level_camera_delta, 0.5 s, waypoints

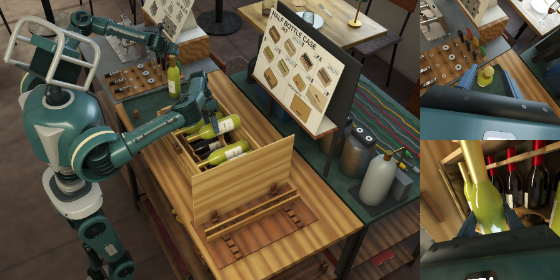R 6 1276 1299, 27 84 -47, -42 54 73, 57. L -186 1211 1741, 20 71 68, 96 0 -28, 55. Base. Camera 1483, 0 72 70, 100 0 0

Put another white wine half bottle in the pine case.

R501576499500500499489 L502532508 B500500500
